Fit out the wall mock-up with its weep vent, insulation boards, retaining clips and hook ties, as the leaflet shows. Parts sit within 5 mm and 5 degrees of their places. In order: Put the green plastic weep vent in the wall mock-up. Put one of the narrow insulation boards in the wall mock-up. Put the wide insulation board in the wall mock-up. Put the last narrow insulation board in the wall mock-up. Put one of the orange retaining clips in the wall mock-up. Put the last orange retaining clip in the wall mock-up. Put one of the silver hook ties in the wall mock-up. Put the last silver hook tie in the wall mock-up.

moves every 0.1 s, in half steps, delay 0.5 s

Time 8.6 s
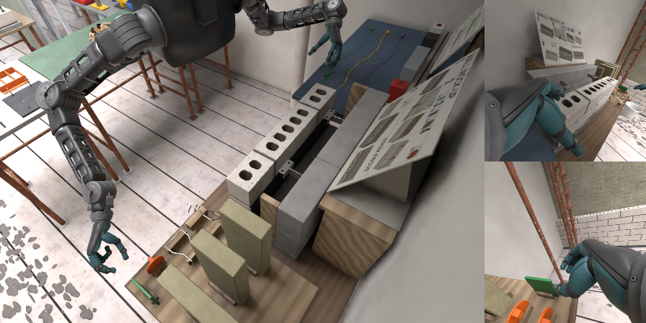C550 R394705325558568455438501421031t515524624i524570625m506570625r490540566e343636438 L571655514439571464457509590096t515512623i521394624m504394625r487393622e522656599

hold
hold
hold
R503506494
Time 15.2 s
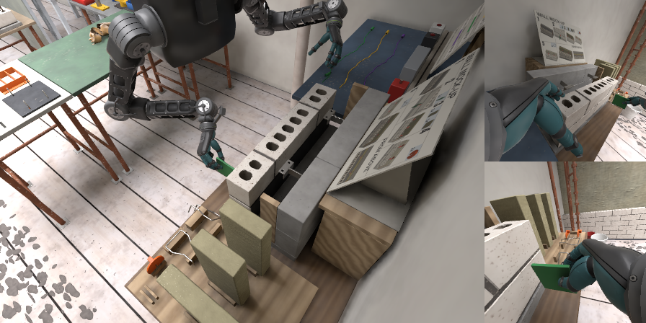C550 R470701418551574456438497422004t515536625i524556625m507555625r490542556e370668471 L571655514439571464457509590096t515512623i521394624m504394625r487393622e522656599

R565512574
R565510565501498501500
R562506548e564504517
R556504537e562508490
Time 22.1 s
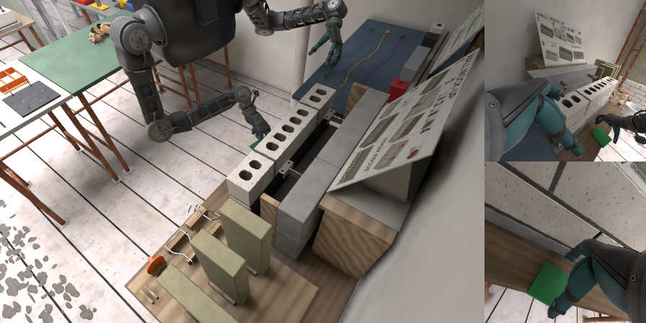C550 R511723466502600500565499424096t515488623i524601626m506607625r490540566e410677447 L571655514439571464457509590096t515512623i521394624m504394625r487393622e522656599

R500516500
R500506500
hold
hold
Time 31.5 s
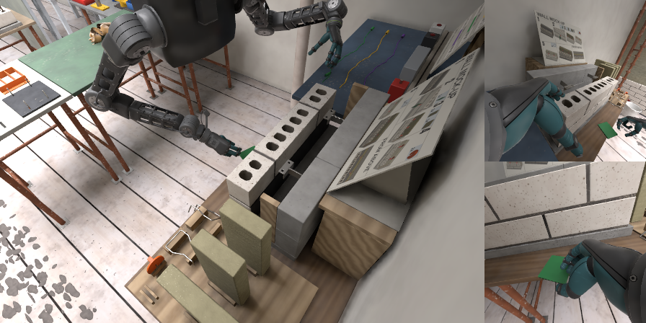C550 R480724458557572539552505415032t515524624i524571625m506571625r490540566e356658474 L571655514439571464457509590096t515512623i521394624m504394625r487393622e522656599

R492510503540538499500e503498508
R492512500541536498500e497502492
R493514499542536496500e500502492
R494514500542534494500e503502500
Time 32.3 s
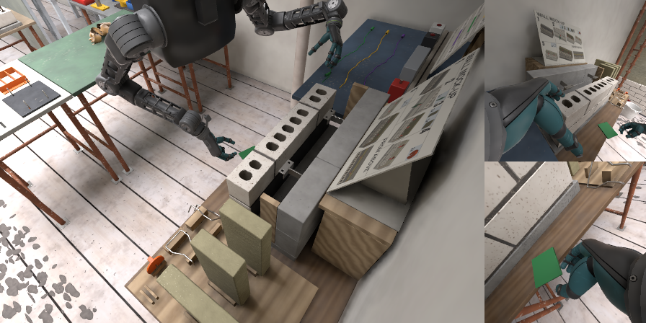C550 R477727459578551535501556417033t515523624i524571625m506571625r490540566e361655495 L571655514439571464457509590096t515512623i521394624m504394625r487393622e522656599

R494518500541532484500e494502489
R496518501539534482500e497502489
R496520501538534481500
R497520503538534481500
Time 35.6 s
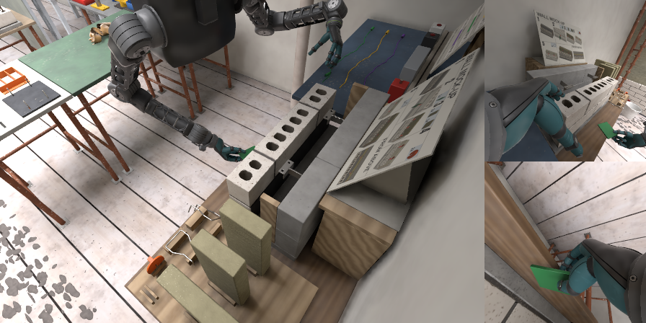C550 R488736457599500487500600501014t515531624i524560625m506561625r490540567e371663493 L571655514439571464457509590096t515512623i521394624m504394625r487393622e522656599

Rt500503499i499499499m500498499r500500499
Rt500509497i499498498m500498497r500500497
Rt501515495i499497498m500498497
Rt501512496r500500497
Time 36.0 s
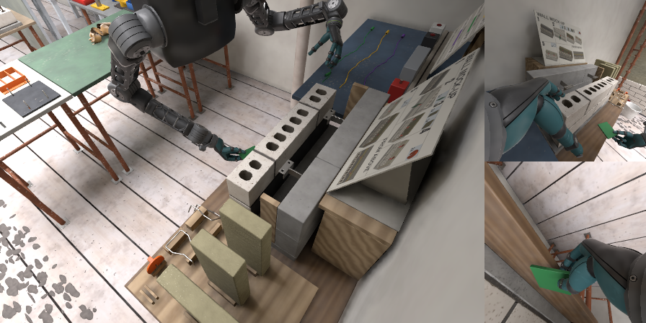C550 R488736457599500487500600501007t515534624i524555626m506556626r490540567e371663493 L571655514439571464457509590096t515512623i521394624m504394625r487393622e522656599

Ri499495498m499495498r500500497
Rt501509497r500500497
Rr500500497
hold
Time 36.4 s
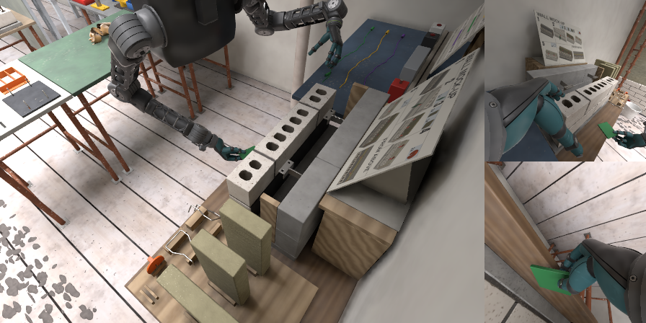C550 R488736457599500487500600501004t515535624i524554625m507555625r490540564e371663493 L571655514439571464457509590096t515512623i521394624m504394625r487393622e522656599

Rt501510497r500501497
R500496500
R500490500
R500480500r500501498
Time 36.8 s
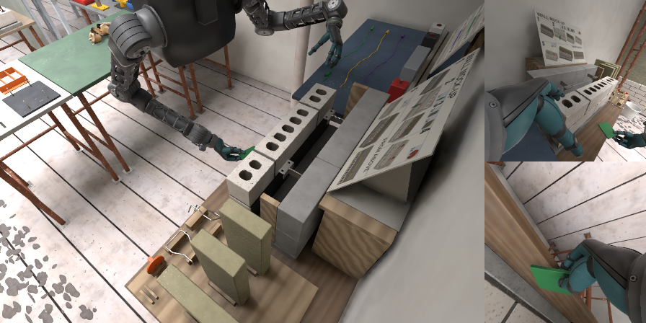C550 R488736457599500487500600501004t515535624i524554625m506555625r490540561e371663493 L571655514439571464457509590096t515512623i521394624m504394625r487393622e522656599

R501470499497500500500
R507464498494494503500e500490517
R517458494492484509500e501500501
R528454488487476513500e503512483
R534454485485472516500e504522459
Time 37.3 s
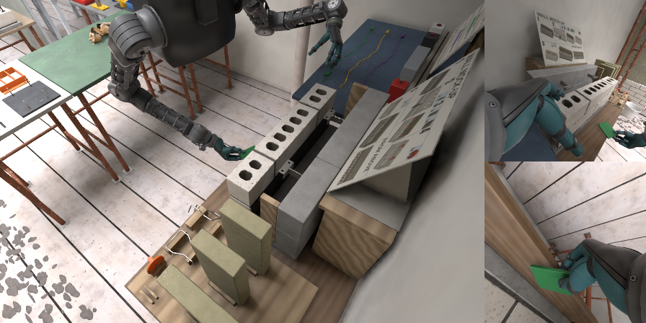C550 R488735457599500487500600501004t515535624i524554625m506555625r490541558e370662493 L571655514439571464457509590096t515512623i521394624m504394625r487393622e522656599

R535454487483470520500e505528441
R534456488482472522500e510530438
R532458490483474523500e520530442
R528460494482474524500e527530440
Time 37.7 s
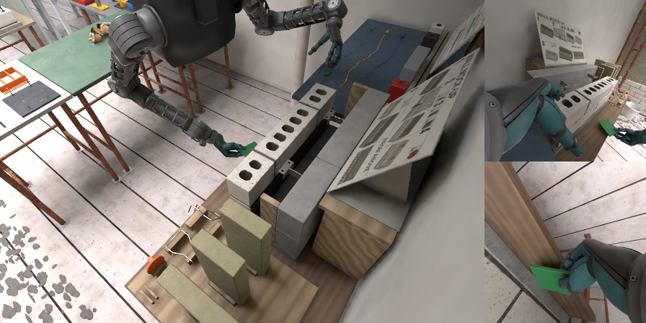C550 R490728457600503492497600498004t515535624i524554625m506555625r490542556e370661496 L571655514439571464457509590096t515512623i521394624m504394625r487393622e522656599

R522462491482476527500e536528448
R515468490481478529500e542526462
R514474494481482529500e548524471
R511478500479486530500e549524458
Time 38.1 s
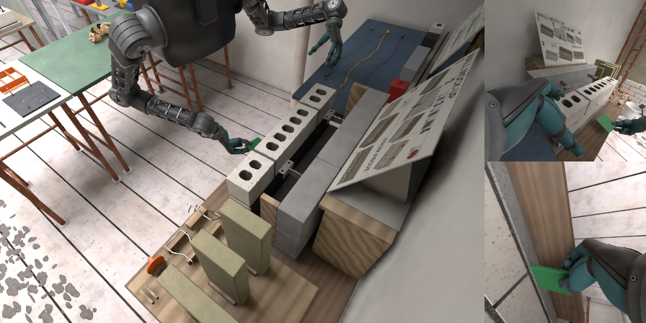C550 R497719455598516511485598484004t515535624i524554625m506554625r490542556e372666486 L571655514439571464457509590096t515512623i521394624m504394625r487393622e522656599

R510480501478490532500e550522454
R507484501475494532500e552518469
R506488506472496529500e555514489
R506490508471498527500e552512498
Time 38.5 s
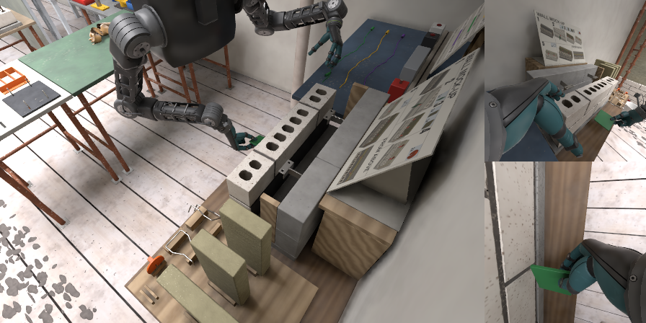C550 R501712453590537524471590468004t515535624i524554625m506554625r490542556e379672476 L571655514439571464457509590096t515512623i521394624m504394625r487393622e522656599

R504490507471500527500e552510498
R506490506469502526500
R506494506468502525500e547506509
R506494508466500523500e544504512
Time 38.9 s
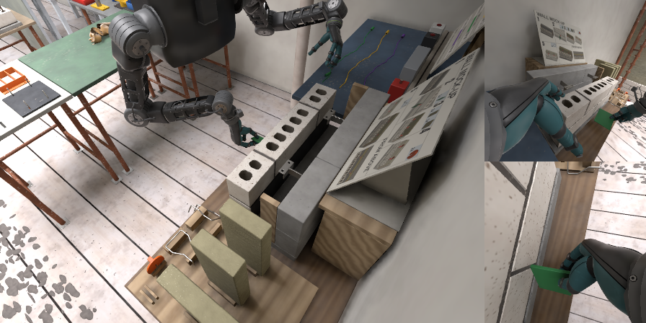C550 R503708453575562521454573449004t515535624i524554625m506554625r490542556e392677468 L571655514439571464457509590096t515512623i521394624m504394625r487393622e522656599

R506494508465498522500
R509492506466498520500
R510492504466498520500
R510492504466498520500e540498505
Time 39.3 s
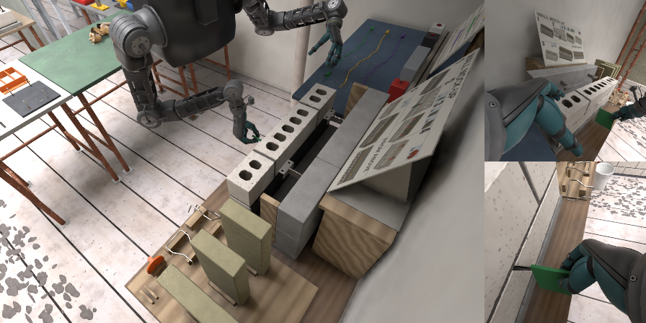C550 R503707454563577508443553437004t515535624i524554625m506554625r490542556e400678468 L571655514439571464457509590096t515512623i521394624m504394625r487393622e522656599

R509494506469498518500
R507496504476498513500
R504496501485498507500
hold
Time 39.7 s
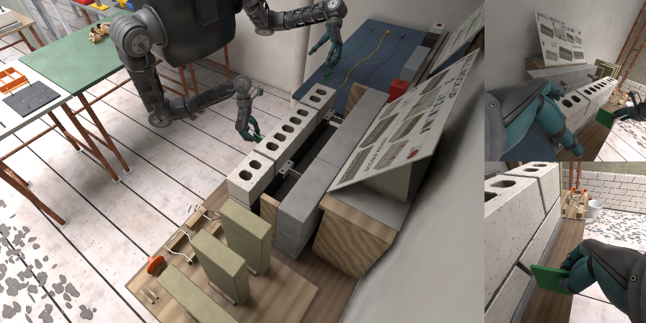C550 R504706455550586488437526427004t515535624i524554625m506554625r490542556e409679469 L571655514439571464457509590096t515512623i521394624m504394625r487393622e522656599

hold
hold
hold
R501502499
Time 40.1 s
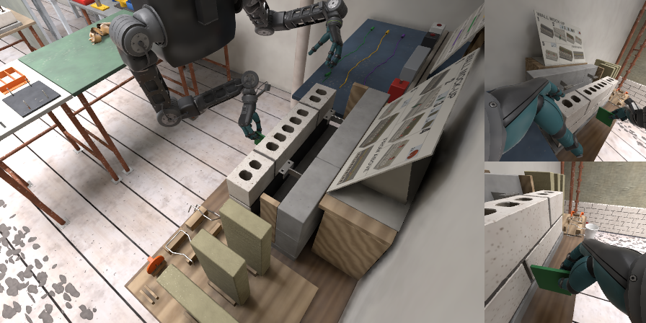C550 R505704455539587469437500422004t515535624i524554625m506554625r490542556e417678469 L571655514439571464457509590096t515512623i521394624m504394625r487393622e522656599

R504502496
R507500493
R508500491e510500490
R506500491e508500489
R503500494499500501500e506500491
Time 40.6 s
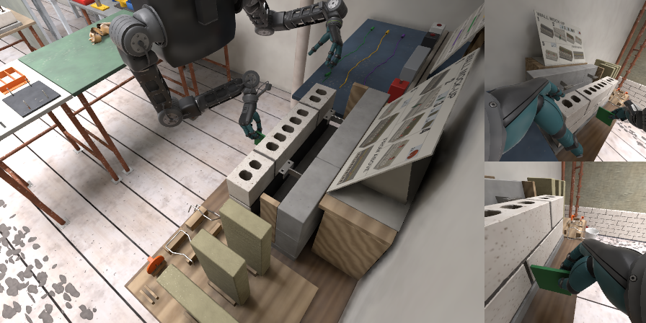C550 R505704455538586467437499422004t515535624i524554625m506554625r490542556e417678469 L571655514439571464457509590096t515512623i521394624m504394625r487393622e522656599

hold
hold
R501500499
R504498499499500499500
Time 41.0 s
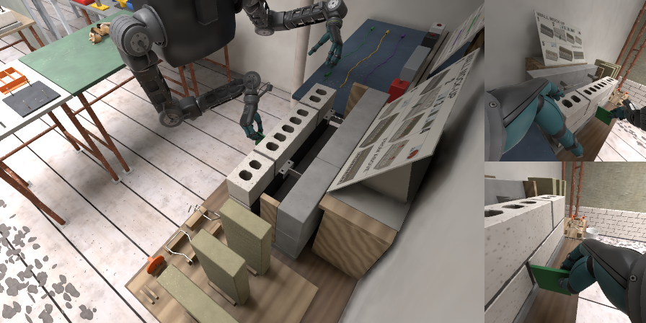C550 R507704454538586468437499422004t515535624i524554625m506554625r490542556e418678468 L571655514439571464457509590096t515512623i521394624m504394625r487393622e522656599

R506498497
R507498496499500499500
R508500494
R510502493499500499500e511500488
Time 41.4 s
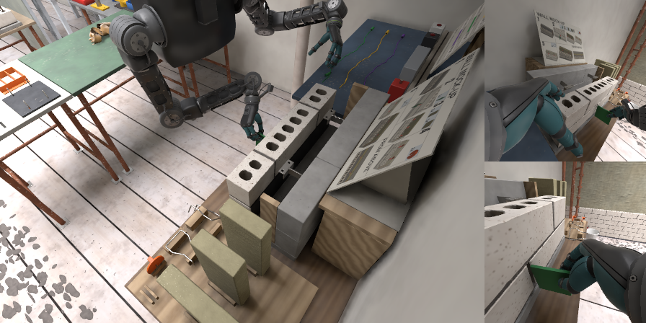C550 R507704453538586467437498422004t515535624i524554625m506554625r490542556e419678467 L571655514439571464457509590096t515512623i521394624m504394625r487393622e522656599

R510502493e510500484
R508500491499500499500e508500486
R507500493e508498489
R508500494e508498491
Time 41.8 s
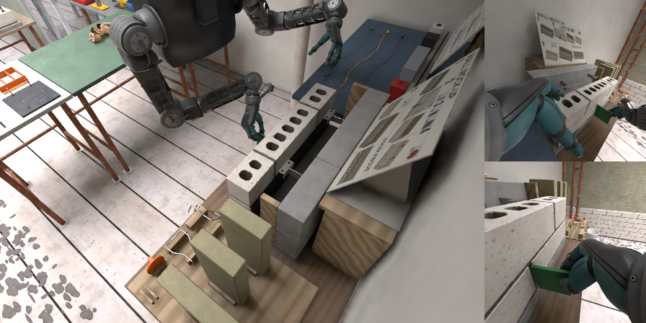C550 R508704452539586466437498422004t515535624i524554625m506554625r490542556e420678467 L571655514439571464457509590096t515512623i521394624m504394625r487393622e522656599

Re506498494
hold
hold
R503504497497500497500
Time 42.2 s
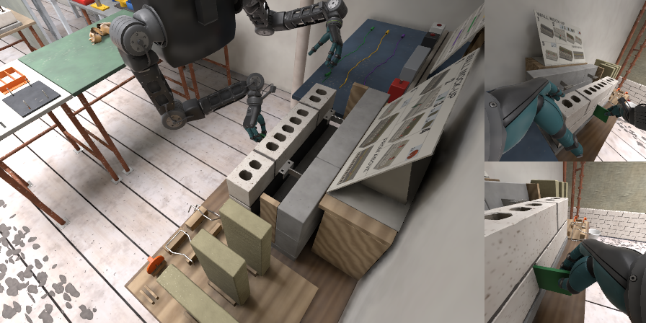C550 R510704451539585465437498422004t515535624i524554625m506554625r490542556e421678465 L571655514439571464457509590096t515512623i521394624m504394625r487393622e522656599

R508506494496500493500
R515508487493500490500
R519508483493500490500
R522508483494500492500
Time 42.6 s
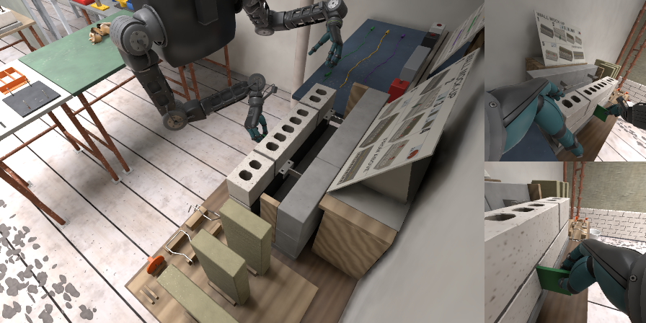C550 R511704450539585465437498422004t515535624i524554625m506554625r490542556e423678463 L571655514439571464457509590096t515512623i521394624m504394625r487393622e522656599

R524506484496500493500e519498480
R520504486e521496473
R513502487e517496477
R506500494500500500500e508496489
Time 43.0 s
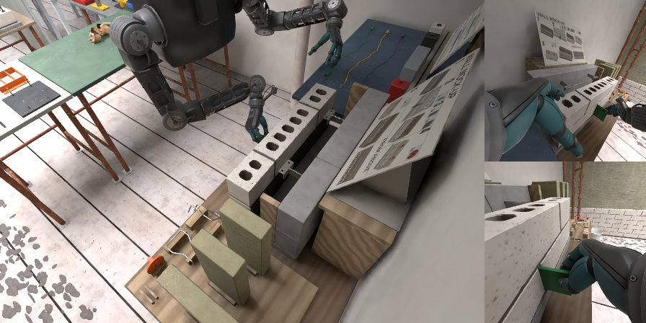C550 R513705448543582463437498422004t515535624i524554625m506554625r490542556e423678463 L571655514439571464457509590096t515512623i521394624m504394625r487393622e522656599

Re504500496
hold
hold
Rt501508498i499496499m500496498r500501500
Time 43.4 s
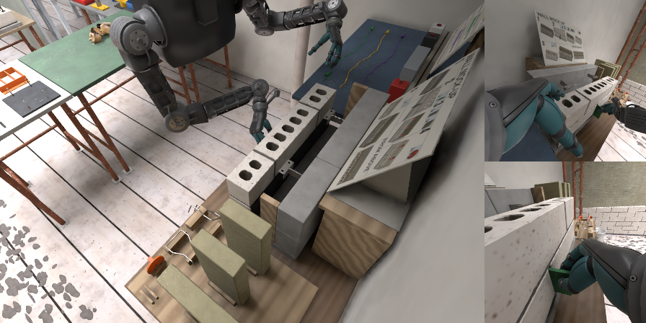C550 R518706444547579460437498423004t515535624i524554625m506554625r490542556e426677458 L571655514439571464457509590096t515512623i521394624m504394625r487393622e522656599

Rt500503499i500499499m500499499
Rt500499500i500501500m500501500r500499500
Rt500497500i500503500m500503500r500499500
Rt500496500i500504500m500504500
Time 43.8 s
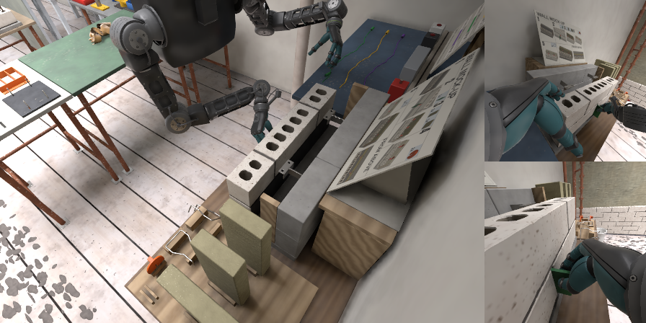C550 R518707444546579460437498423004t515535624i524554625m506554625r490542556e427677458 L571655514439571464457509590096t515512623i521394624m504394625r487393622e522656599

hold
Rt500500501i500504500m500505500r500499504
Rt500501500i500503500r500499505
R499500501t500501500i500503500r500499507
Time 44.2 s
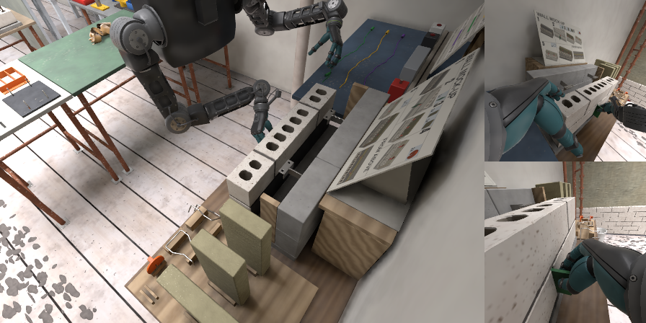C550 R518707444546579460437498423007t515534624i524556625m506556625r490542556e427677458 L571655514439571464457509590096t515512623i521394624m504394625r487393622e522656599

R490502507r500499506e488502516
R479504516e475506532
R468506527t500499500r500500502e465506542
R464510535r500500501
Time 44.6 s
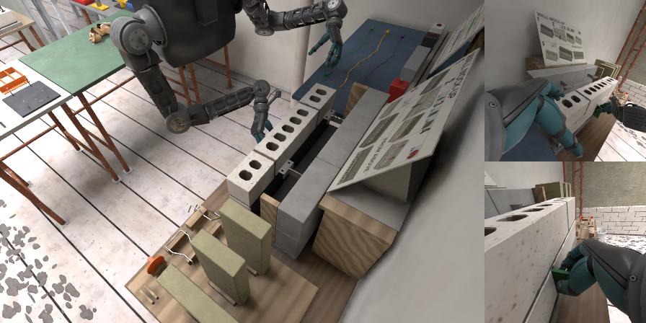C550 R518707444546579460437498423014t515531624i524559625m506560625r490542557e427677458 L571655514439571464457509590096t515512623i521394624m504394625r487393622e522656599

R479520530
R498530520
R512530514e516498498
R517526508e525498483
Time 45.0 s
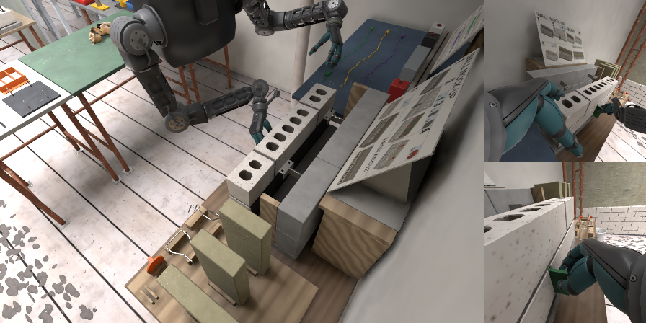C550 R516707445546579460437498423015t515532624i524562625m506562625r490540565e424678461 L571655514439571464457509590096t515512623i521394624m504394625r487393622e522656599

R523516494e532496470
R524506484e533494465
R525500480e533492463
R525500480e532490464
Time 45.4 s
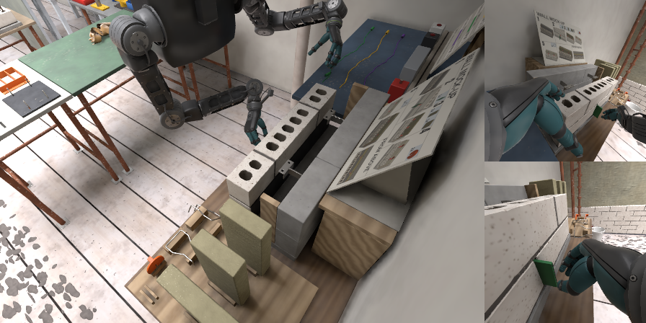C550 R512712452546579460437498423016t515531624i524562625m506562625r490540566e421678466 L571655514439571464457509590096t515512623i521394624m504394625r487393622e522656599

R524500481e529490470
R522500483e525492477
R518500487e519494483
R511500491e514494486
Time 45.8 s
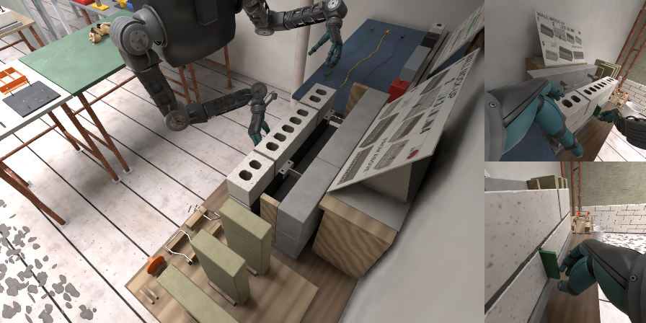C550 R516715451546579460436498423016t515531624i524562625m506562625r490540566e426677461 L571655514439571464457509590096t515512623i521394624m504394625r487393622e522656599

Re508496491
R500498497i500501501
R493496502
R483490506e480508512
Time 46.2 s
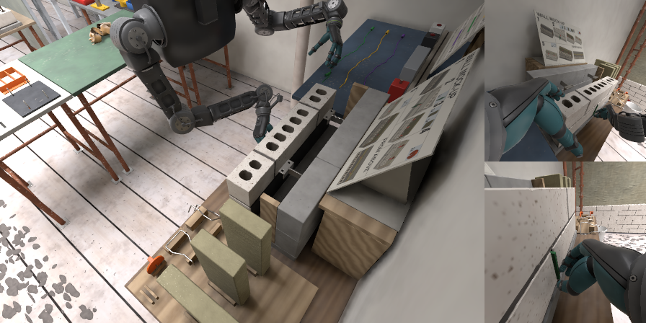C550 R522715447546579460436498423016t515531624i524562625m506562625r490540566e433675454 L571655514439571464457509590096t515512623i521394624m504394625r487393622e522656599

R471486513e466512520
R462482516e459512525
R468486513e465510522
R479490507e476506519
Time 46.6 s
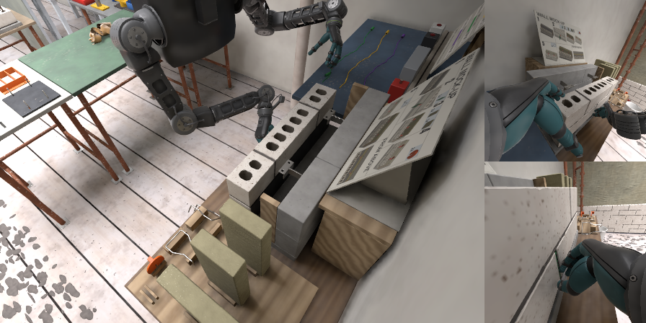C550 R522715446546579460437498423016t515531624i523561625m506562625r490540566e433675452 L571655514439571464457509590096t515512623i521394624m504394625r487393622e522656599

hold
R497498500
hold
hold
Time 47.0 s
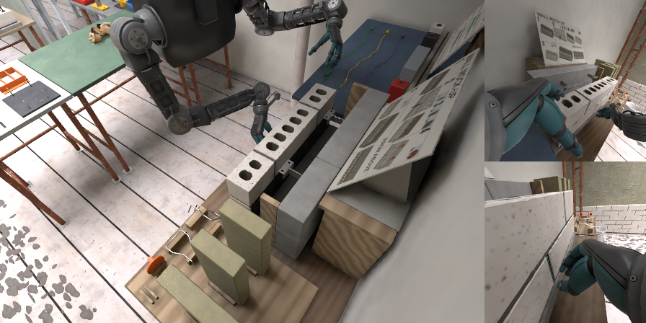C550 R516711449546579460437498423016t515531624i524563626m506562625r490540566e426677457 L571655514439571464457509590096t515512623i521394624m504394625r487393622e522656599

hold
Rt500496501i500506501m500503501r500500501
Rt500483503i500520503m500514503r500498513
Rt500468502i499534501m499527503r498511539
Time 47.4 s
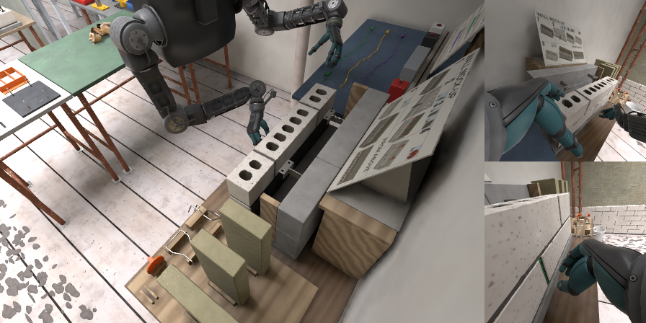C550 R514710449546579460437498423016t515531624i524563626m506562625r490540566e424677458 L571655514439571464457509590096t515512623i521394624m504394625r487393622e522656599

Rt500464498i497534497m498530501r497547553
Rt500474496i497522496m498528498r497564539
Rm499519497r500547515
Ri500503499r501526499
Rr500511498
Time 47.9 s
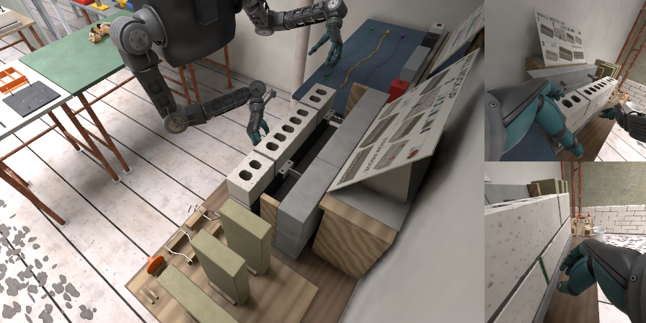C550 R514711449546579460437498423038t515521626i524577628m506571627r490538575e424677458 L571655514439571464457509590096t515512623i521394624m504394625r487393622e522656599

R499498499t500505501i500495500m500495499r500498499
R487490485499500499500t500511501i500489501m500488500r500489500e480504503
R473482465496500496500t500508501m500488500e456506505
R455472443494500492500t500505500i500498499m500495500e429508507
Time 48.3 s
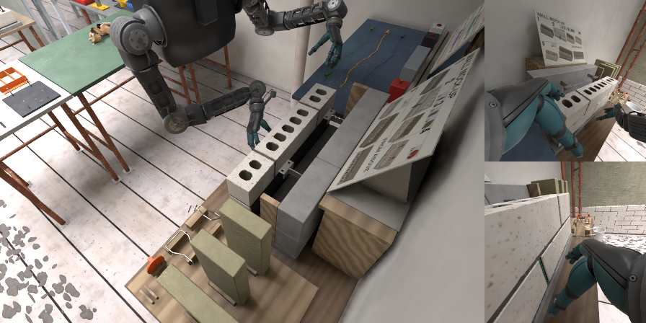C550 R514711449546579460437498423096t515489623i521604625m504605626r488598623e424677458 L571655514439571464457509590096t515512623i521394624m504394625r487393622e522656599

R445464425493500490500t500503500i500500499m500498500e415506507
R439458416491500489500t500504500e413500486
R438456415490500487500t500501500e416494480
R438456415490500487500e415490501
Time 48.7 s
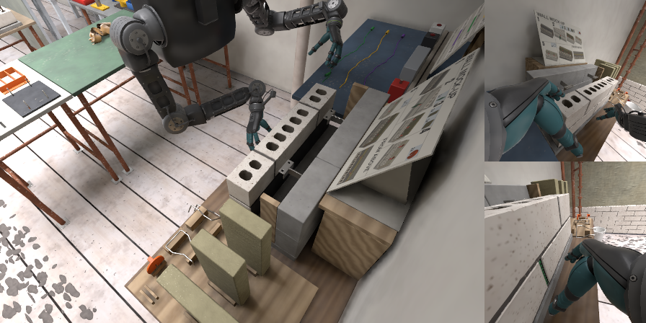C550 R513709448547579460437498423090t515494624i521598627m504600625r488599622e423678458 L571655514439571464457509590096t515512623i521394624m504394625r487393622e522656599

R438458418491500489500e418488507
R438458418490500490500
R439456416488500489500
R439456413491500489500
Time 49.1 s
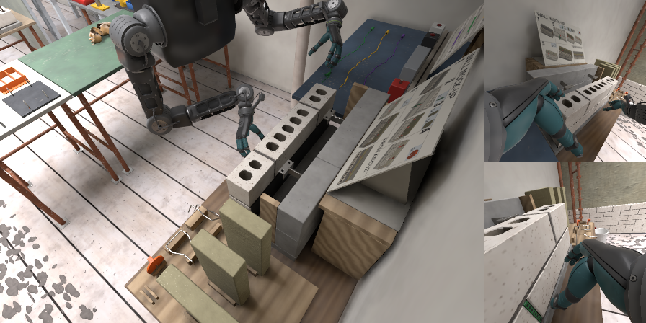C550 R503702434552574457437499423079t515500624i521594625m504594625r488594622e407679458 L571655514439571464457509590096t515512623i521394624m504394625r487393622e522656599

R439458416491500489500e426464450
R441458418491500489500e430458449
R445456416493500490500e435454452
R453452416494500492500e448458456
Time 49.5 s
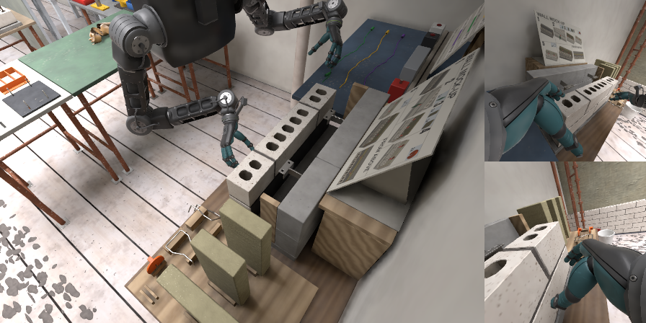C550 R490693416558566452437499422078t515500624i521594625m504594625r488594622e389676456 L571655514439571464457509590096t515512623i521394624m504394625r487393622e522656599

R463450417e461462457
R476448418499500499500e478470457
R487444418e494476455
R499440421503500503500e512484450
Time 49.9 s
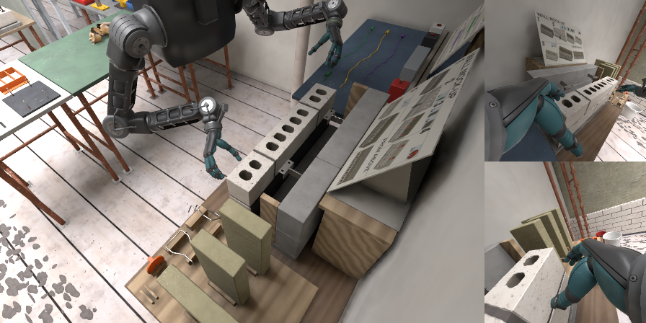C550 R476682396564557448437500422078t515500624i521594625m504594625r488594622e371666444 L571655514439571464457509590096t515512623i521394624m504394625r487393622e522656599

R508436419503500506500e529490444
R520434419506500508500e548496438
R530434420509500511500e565498432
R538440426509500511500e575498434
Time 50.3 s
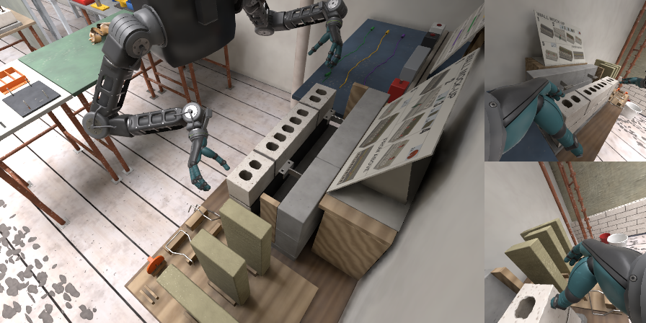C550 R469672378566554448438500422078t515500624i521594625m504594625r488594622e365659434 L571655514439571464457509590096t515512623i521394624m504394625r487393622e522656599

R543456433509500511500e575496442
R543482444506500508500e564496459
R539504457504500504500e549500475
R529518473
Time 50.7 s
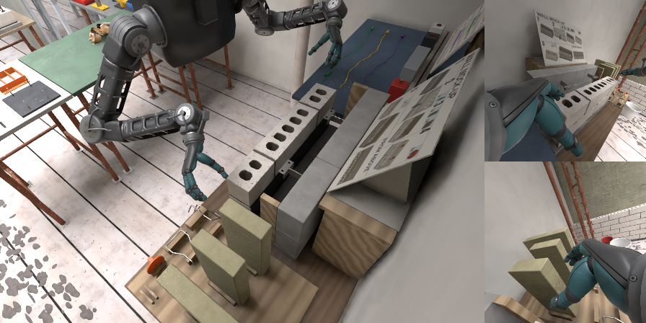C550 R471660363564558449438500422078t515500624i521594625m504594625r488594622e371658425 L571655514439571464457509590096t515512623i521394624m504394625r487393622e522656599

R519518483
R510510493
hold
hold
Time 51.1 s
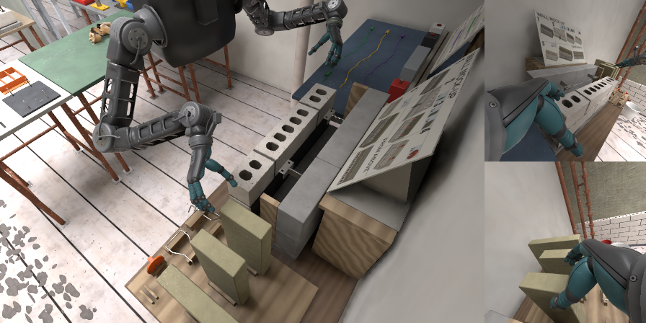C550 R480652348559566453438500422078t515500624i521594625m504594625r488594622e388657412 L571655514439571464457509590096t515512623i521394624m504394625r487393622e522656599

hold
R506506494
R511512488t500505500i500495500m500495500r500495500
R518518484501498501500
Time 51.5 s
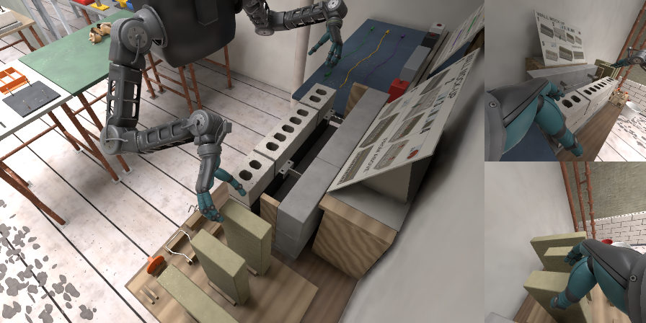C550 R484655345559566454438500422078t515500624i521594625m504594625r488594622e391658412 L571655514439571464457509590096t515512623i521394624m504394625r487393622e522656599

R521522481i500495500m500495500r500495500
R522524483t500501500i500499500m499500500r500497500
R521524484t500510500i500494500m500497500
R520522486t500503500i500498500
R515518487t500510500i500494500m500496500
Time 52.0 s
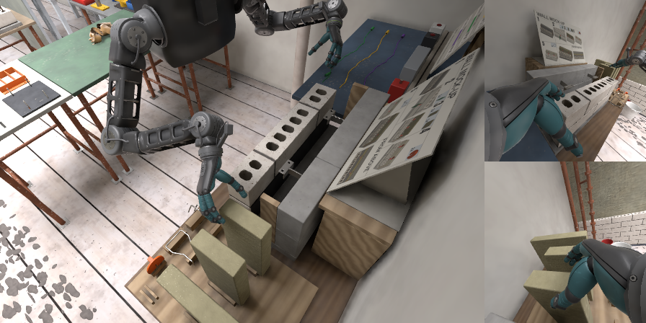C550 R485656343559566454438500422073t515503624i521591625m504591625r488591622e393658412 L571655514439571464457509590096t515512623i521394624m504394625r487393622e522656599

R511514491t500497500i500501500m500499500
R507508496
R503504497
hold
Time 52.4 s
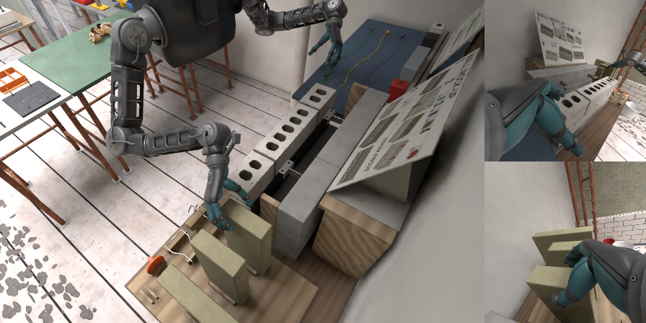C550 R489661340559567455439501421066t515507625i521587625m504589625r488587622e396659412 L571655514439571464457509590096t515512623i521394624m504394625r487393622e522656599

hold
R500500500t500504500i500495500m500495500r500495500
hold
Rt500504500i500495500m500495500r500495500
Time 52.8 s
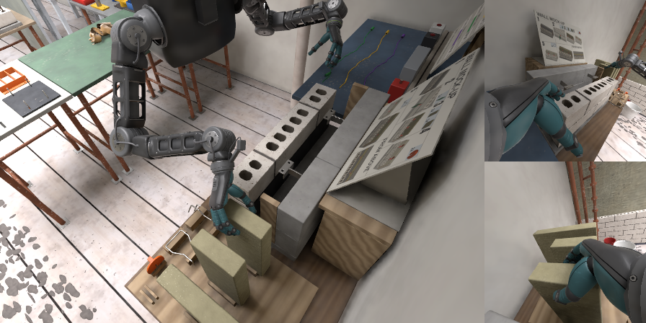C550 R492664338559567455439500421061t515509625i521585625m504586625r488587622e398660412 L571655514439571464457509590096t515512623i521394624m504394625r487393622e522656599

Rt500504500i500495500m500495500r500495500
Rt500504500i500495500m500495500r500495500
Rt500504500i500495500m500495500r500495500
Rt500504500i500495500m500495500r500495500
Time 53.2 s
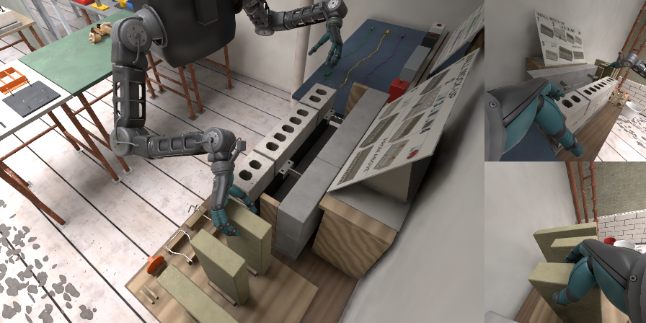C550 R492664338559567455439500421057t515510625i521582625m504582625r488583622e399660412 L571655514439571464457509590096t515512623i521394624m504394625r487393622e522656599

Rt500501500i500499500m500499500r500494500
Rt501518497i500491498m500496498
Rt503536490i500482495m500491497r500496499
Rt504547483i500476493m500488496r500493498
